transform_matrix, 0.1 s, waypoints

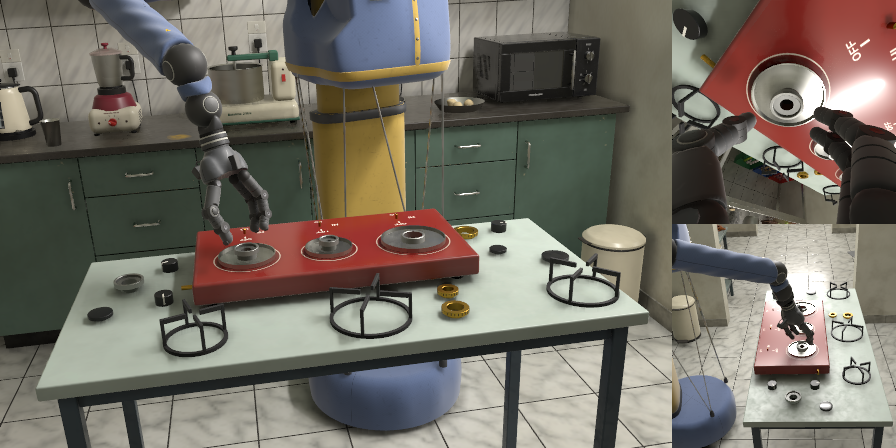R 609 -623 130, 31 14 -94, -51 86 -4, 74, tips 0 -49 177, 15 48 178, -15 48 178. Base. Camera 1953 -950 632, -87 35 -34, 39 92 -5
matrix: -0.801 -0.515 0.307 0.609 -0.496 0.857 0.142 -0.623 -0.336 -0.039 -0.941 0.130; gripper: 0.074; thumb: 0.000 -0.049 0.177; index: 0.015 0.048 0.178; middle: -0.015 0.048 0.178
base: 0.000 0.000 0.000

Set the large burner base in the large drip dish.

matrix: -0.805 -0.514 0.296 0.607 -0.498 0.857 0.134 -0.627 -0.323 -0.039 -0.946 0.132; gripper: 0.080; thumb: 0.000 -0.053 0.177; index: 0.015 0.051 0.178; middle: -0.015 0.052 0.178
base: 0.000 0.000 -0.001
